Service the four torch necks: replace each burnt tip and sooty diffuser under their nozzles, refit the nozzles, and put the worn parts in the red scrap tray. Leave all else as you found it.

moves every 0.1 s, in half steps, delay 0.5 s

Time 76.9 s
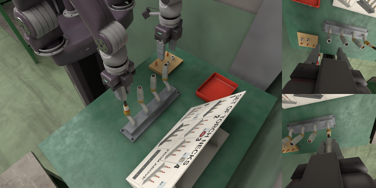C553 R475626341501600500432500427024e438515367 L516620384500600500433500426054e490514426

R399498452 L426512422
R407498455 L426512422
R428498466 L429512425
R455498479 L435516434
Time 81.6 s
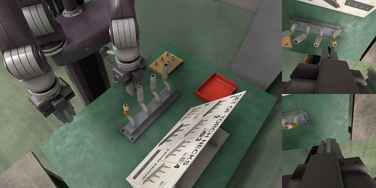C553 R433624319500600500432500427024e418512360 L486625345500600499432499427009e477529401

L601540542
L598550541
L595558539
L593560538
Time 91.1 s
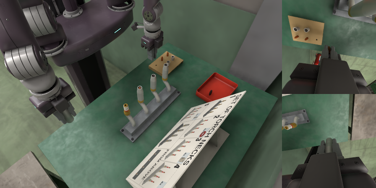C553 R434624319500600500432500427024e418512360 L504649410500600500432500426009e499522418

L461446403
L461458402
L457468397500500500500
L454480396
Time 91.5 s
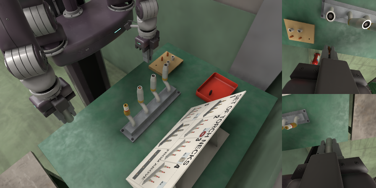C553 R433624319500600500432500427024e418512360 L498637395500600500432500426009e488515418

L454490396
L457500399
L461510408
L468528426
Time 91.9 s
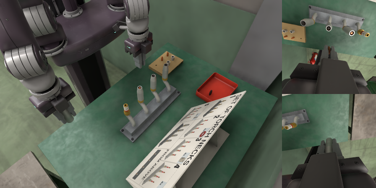C553 R434624319500600500432500427024e418512360 L490626375500600500432500426009e480514417

L478546451
L488552475
L494546490
L497534499
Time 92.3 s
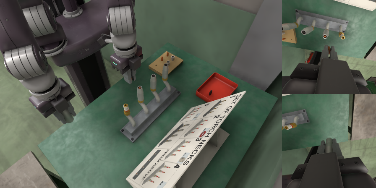C553 R433624319500600500432500427024e418512360 L481624353500600501432501427009e475522406

L499522503
L501510504
hold
hold
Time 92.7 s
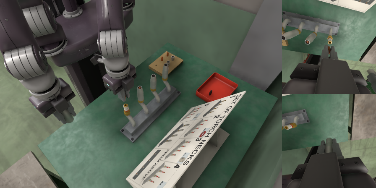C553 R433624319500600500432500427024e418512360 L476632341500600501432500427009e473533396

L499498503
hold
L499500503
L499502503
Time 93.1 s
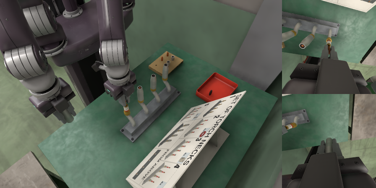C553 R433624319500600500432500427024e418512360 L476637341500600500432500427009e473536394

L501504504
L501506504
L500508504
L499510503
L499512503
L499508503
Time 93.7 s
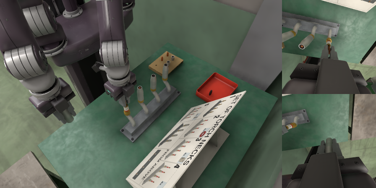C553 R433624319500600500432500427024e418512360 L476638340500600500432500427009e473536394

L499504503
hold
hold
L499500503498500501515
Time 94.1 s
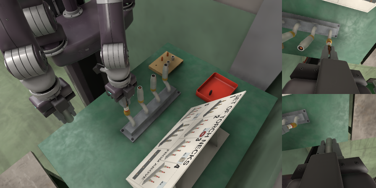C553 R434624319500600500432500427024e418512360 L476640341500600500432500427009e473538393

L499498503
L499498503500500500500
L500494504
L500486504
L501470504
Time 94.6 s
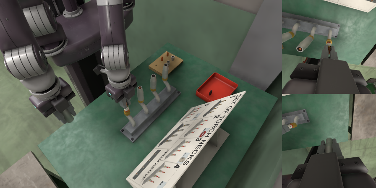C553 R434624319500600500432500427024e418512360 L476641340500600500432500427009e473538393

L502450506
R501498504 L507436512
R510498509 L521444526
R524496516 L539464543
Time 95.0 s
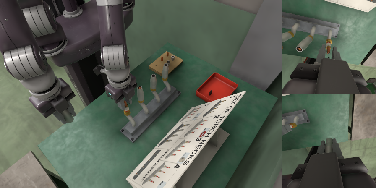C553 R433624319500600500432500427024e418512360 L476640341500600500432500427024e473537393

R549496530 L557482561
R569498539 L568492574
R586498548 L573498581
R591496550 L571498581
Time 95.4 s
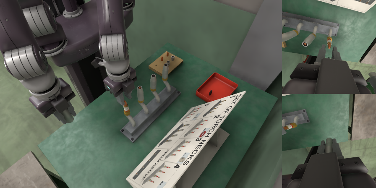C553 R434624319500600500432500427024e418512360 L477630342500600499432499427024e474530399

R593496549 L571498581
R590498548 L571498581
R583498546 L573498581
R575500543 L573498581
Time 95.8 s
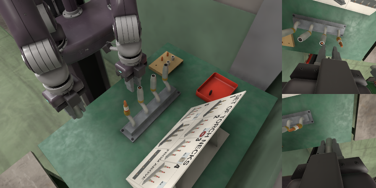C553 R445624325500600499432499427024e424512364 L489627354499600499432499427024e481522407

R561512534 L567498577
R545524525 L560500569
R526540516 L546500551
R509548507 L528498532
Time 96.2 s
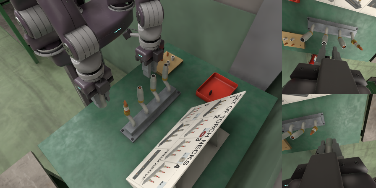C553 R461624333499600499432499427024e430513366 L502627369499600499432499427024e486518413

R503546501 L511498517502500499500
R499536498
R496524501
R496512501
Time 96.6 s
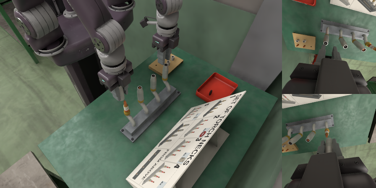C553 R475628341500600500432500427024e440517367 L517627386499600499432499426024e495515423

R499504503
hold
hold
hold
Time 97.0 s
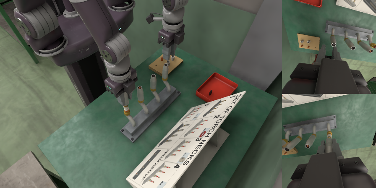C553 R476636341500600500432500427024e444521364 L520627389500600499432499426024e495515424

hold
hold
R496498500
hold
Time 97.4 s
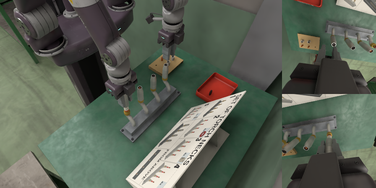C553 R476638341500600500432500427024e445522364 L520627389500600500432500426024e495515423

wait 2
R499502503
R499506503
R499506503
R499506503
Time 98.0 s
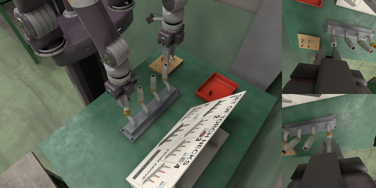C553 R476638341500600500432500427024e444522363 L520627388500600500432500426024e495515423

R499506503
R498504501
R498500501
hold
R499498503
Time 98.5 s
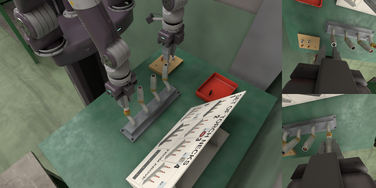C553 R476640341500600500432500427024e445523363 L520627388500600500432500426024e495515423

hold
R499500503
R498510501
R498522501
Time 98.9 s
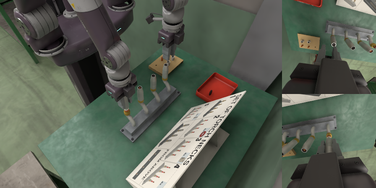C553 R476641341500600500432500427024e446523363 L520627389500600500432500426024e495515423

R498526501
R499522503
R499518503
R499514503
R497514503
R497520503
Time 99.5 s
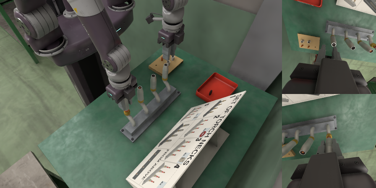C553 R476644341500600500432500427024e447525362 L520627389500600500432500426024e495515423

R499522503
R499524503
hold
hold
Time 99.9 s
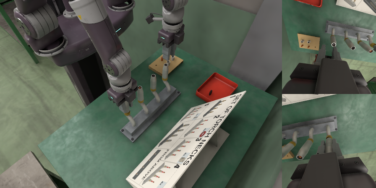C553 R476648341501600500432500427024e449528360 L520627389500600500432500426024e495515423

R497506503
R497496503
R497494503 L500498500
hold
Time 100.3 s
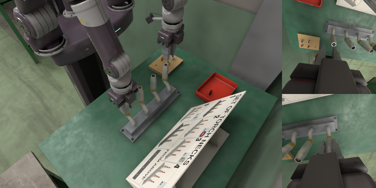C553 R476649341500600500432500427024e450530359 L520627389500600500432500426024e496515423

hold
hold
R499496503501500502517
R499498503
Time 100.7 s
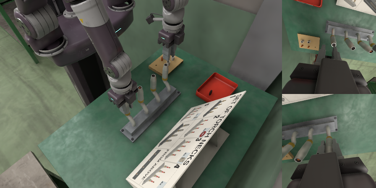C553 R476649341500600500432500427024e450529360 L520627388500600500432500426024e495515423

hold
R499498503
R498488501
R498472501
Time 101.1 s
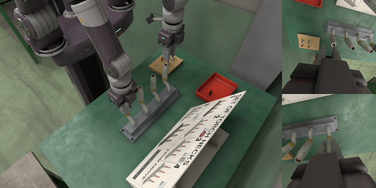C553 R476649341500600500432500427024e450529360 L520627388500600500432500426024e495515424

R498444501
R499424503
R502422510
R511436517
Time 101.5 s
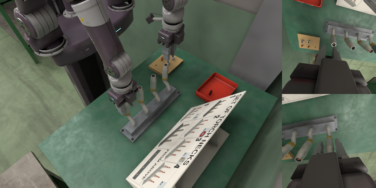C553 R476649341500600500432500427041e450529360 L520627389500600500432500426024e495515423

R529460534
R544482551
R552498559
R551506557
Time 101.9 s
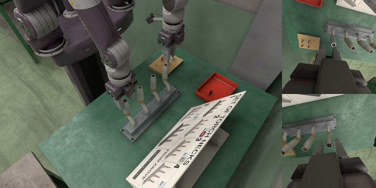C553 R476637341500600500432500427041e445522363 L520627388500600500432500426024e495515423

R534514542
R516518524
R504514509
hold
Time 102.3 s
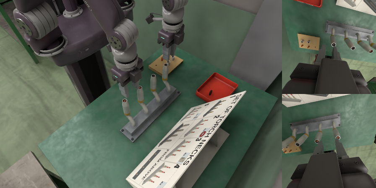C553 R483630349500600500432500427041e444518369 L520627388500600500432500426024e495515423

hold
hold
R498510501
R499522498
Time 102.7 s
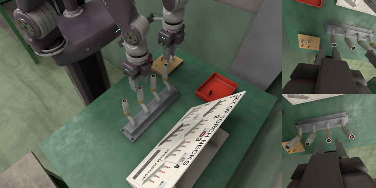C553 R489633356499600500432499427041e449521373 L520627389500600500432500426024e495515423

R499536498
R500544500499500498500
R499552503
R499554503
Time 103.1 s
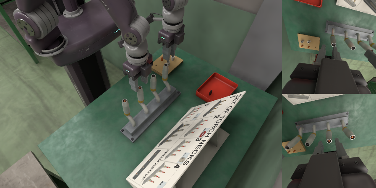C553 R489634356500600500432500427041e450521373 L520627389500600500432500426024e495515423

R496540501
R498520501
hold
R496502501
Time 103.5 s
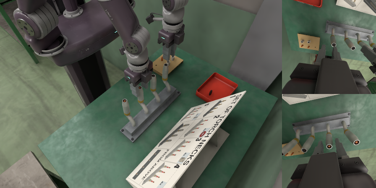C553 R490642355500600500432500427041e453525371 L520627388500600500432500426024e495515423

hold
R498500501500500500472
hold
hold
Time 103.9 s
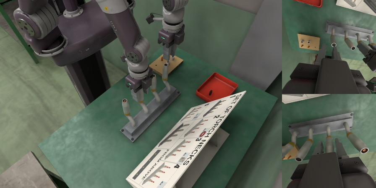C553 R490649356500600500432500427041e457531369 L520627388500600500432500426024e495515423

hold
hold
hold
R499492503
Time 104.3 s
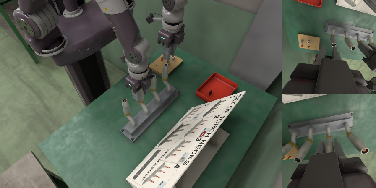C553 R489650356500600500432500427024e458531369 L520627389500600500432500426024e495515423

R499486503
R499476503
R497464503
R497448503
R496440501
R498438501
R498440501
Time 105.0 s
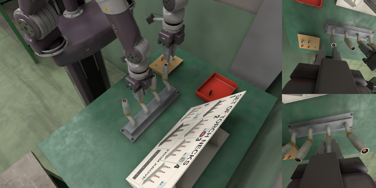C553 R489649355500600500432500427024e457531369 L520627388500600500432500426024e495515423

R498450501
R498466501
R498480501
hold
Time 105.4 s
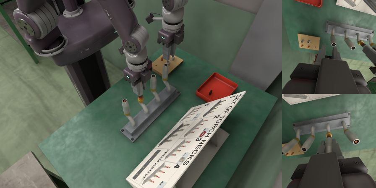C553 R489639356501600500432500427024e453525371 L520627389500600500432500426024e495515423

hold
hold
R496486500
R488472496 L496498500500500500509
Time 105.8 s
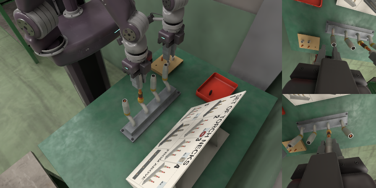C553 R489630356500600500432500427024e447519373 L520627389500600500432500426024e495515423

R464470486 L487498490
R439478472 L476498477
R417488460 L456496455
R403496451 L437496433
R395498447 L423496421
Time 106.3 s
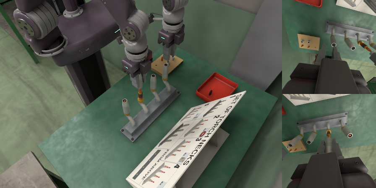C553 R489629355500600500432500427024e446518374 L520627388500600500432500426024e495515423

R395498447 L422496417
R398498448 L420498418498500501500
R407498455 L426502422
R431498467 L440514436
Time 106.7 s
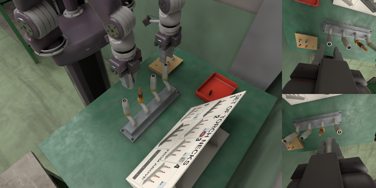C553 R478624350501600500432501427024e438514373 L516627383500600500432500426033e493516421

R455498479 L455526453
R477500492 L476528477
L491522493
L498512501
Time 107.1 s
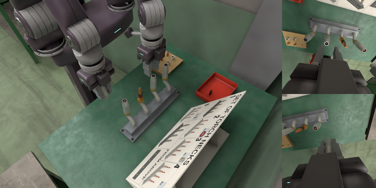C553 R457624339501600501432501427024e427511370 L500627366500600500432500426033e485519412

hold
hold
hold
L501510502
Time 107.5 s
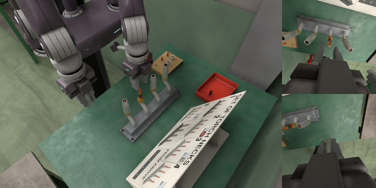C553 R447624333501600500432501427024e422511368 L490631355500600500432500426033e480525404

L503522503
L503530503
L501532504
L499538503
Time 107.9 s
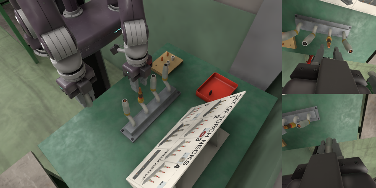C553 R447624333500600500432500427024e422511368 L489633355500600500432499426033e480526403

L499542503
L499532503
L500518504
L501504502
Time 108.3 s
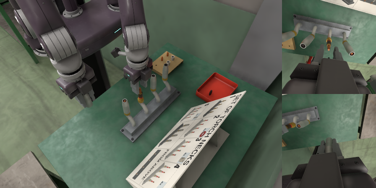C553 R447624333500600500432500427024e422511368 L490638355499600500432499426033e481529400

L501500504
L501500502499500498476
hold
L499498503
